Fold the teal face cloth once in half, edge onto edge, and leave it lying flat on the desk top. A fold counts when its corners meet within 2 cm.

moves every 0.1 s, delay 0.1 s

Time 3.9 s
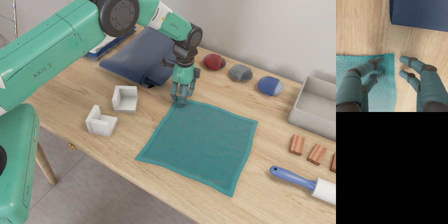C547 R514679435501600500539500592033t518475646i518524646m482524646r482476646e469573392

R500505500
R500500500
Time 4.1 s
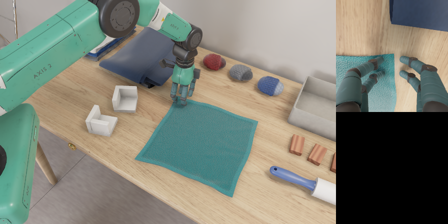C547 R514679435501600500539500592034t518475646i518525646m482525646r482476646e469574393

hold
hold
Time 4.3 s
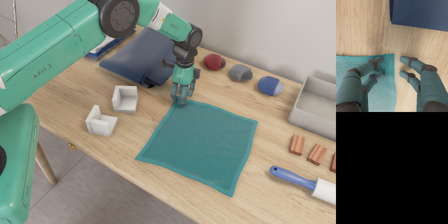C547 R515679435501600500539500592034t518475646i518525646m482525646r482476646e469574393

Rr500499500
Rr500499500
Rr500498501
Ri500499500m500499500r500499501
R499502499t500504500i500496500m500496500r500504500
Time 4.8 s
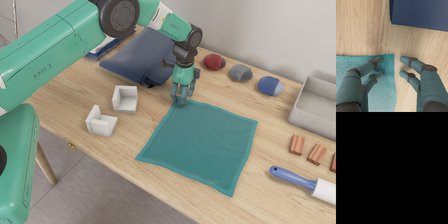C547 R514679435501600500539500592034t518475646i518525646m482525646r482475646e469573393

R499504498r500505500
R499504497t500505500i500496500m500496500r500505500
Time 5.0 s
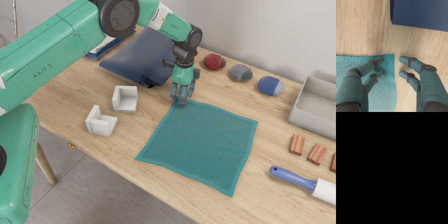C547 R514679435501600500539500592030t518477646i518523646m482523646r482477646e469573393

R499504497t500504500i500496500m500496500r500504500
R499504497t500504500i500496500m500496500r500504500
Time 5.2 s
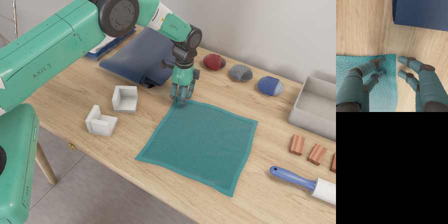C547 R514679434501600500539500592025t518480646i518520646m482520646r482480646e469573392

R499504497501500500500t500504500i500496500m500496500r500504500
R499504497t500504500i500496500m500496500r500504500
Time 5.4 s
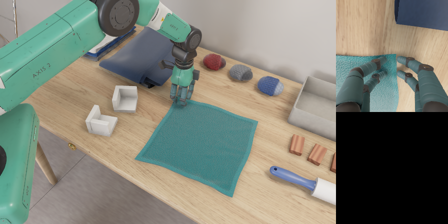C547 R514679434501600500539500592020t518482646i518518646m482518646r482482646e469572392

R499503497t500503501i500495500m500496500r500503501
R499503497t500503501i500495500m500495500r500503501
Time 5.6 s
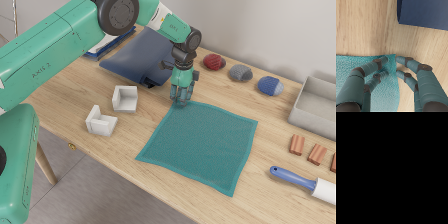C547 R513680433501600500539500592015t518485646i518516646m482516646r482485646e469572392

R499504497t500503501i500495500m500495500r500503501
R499504497t500504500i500495500m500495500r500504500
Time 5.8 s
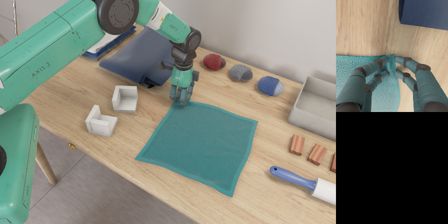C547 R513679433501600500539500592011t518487646i518514647m482513647r482487646e469571391

R498504496t500504500i500495500m500495500r500504500
Rt500504500i500494500m500495500r500504500
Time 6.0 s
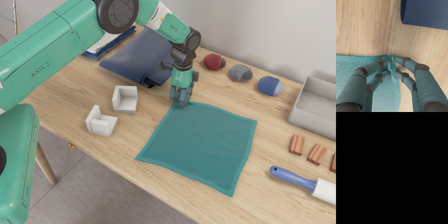C547 R513679432501600500539499592006t518490646i518511647m482511647r482489646e469570391

Rt500504501i500494500m500495500r500503501
Rt500504500i500493499m500494499r500504500
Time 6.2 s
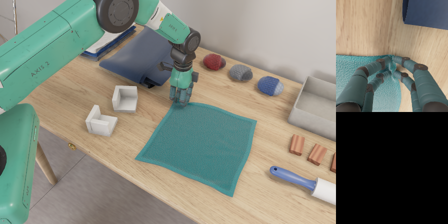C547 R513679432501600501539499592004t518491646i518511648m482510647r482491646e469570391

Rt500499500i500497499m500492499r500505500
R500501499t500499499i500497498m500494499r500506500
R499495498t500503499i500494498m500495498r500503499
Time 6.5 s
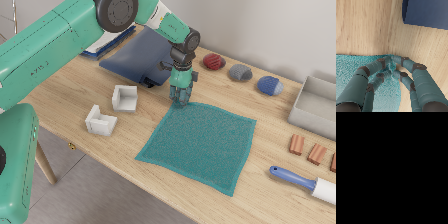C547 R513679432501600501539499592003t518491647i518511648m482509648r482491647e469570391

R497485493t500508497i500488495m500489494r500508495
R495475488t500512496i500483493m500483492r500514493
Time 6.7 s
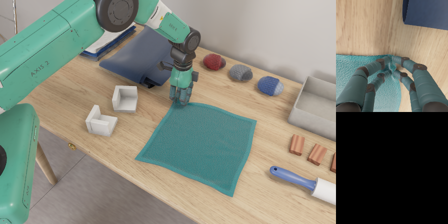C547 R513679431501600500539500592004t518490647i518510648m482510649r482492648e469569391

R491469478t500513494i500481491m500481490r500517491
R486468469500501501500r500517492
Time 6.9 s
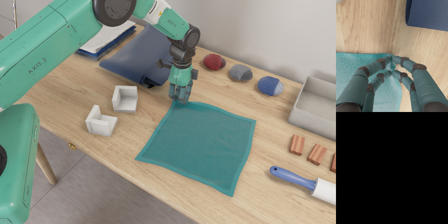C547 R512674429501600500539499592002t518491647i518509648m482509648r482491647e468563389

R482471461
R480476457
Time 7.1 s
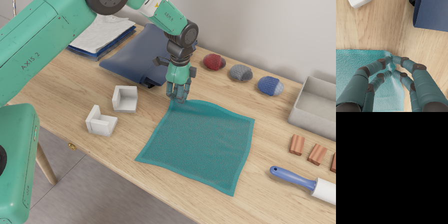C547 R509667423501600501540499592001t518492647i518509648m482508648r482491647e466555385

R479483454
R479489453
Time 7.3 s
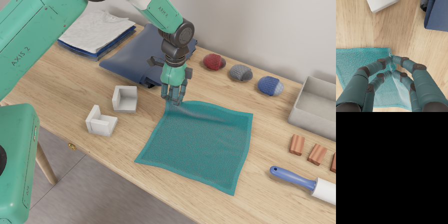C547 R505662415500600501540499592001t518492647i518509648m482508648r482491647e464546380

R479495452
R478499452
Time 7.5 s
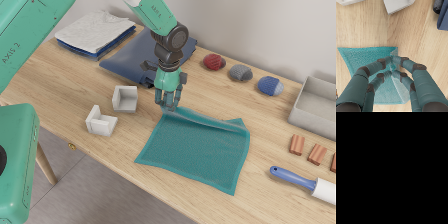C547 R501660408500600501540499592001t518492647i518509648m482508648r482491647e462539375

R478505452
R478512453499501500500
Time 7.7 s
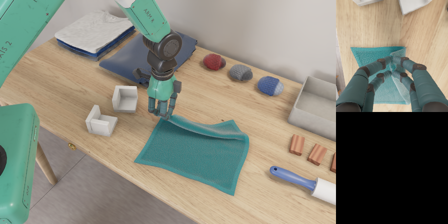C547 R496659396500600501540499592001t518492647i518509648m482508648r482491647e461534370

R481518457
R484523464
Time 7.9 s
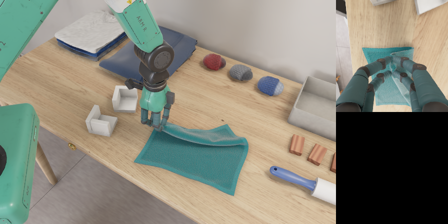C547 R491662386500600501540499591001t518492647i518509648m482508648r482491647e461532366

R488525473
R491525482500500501500
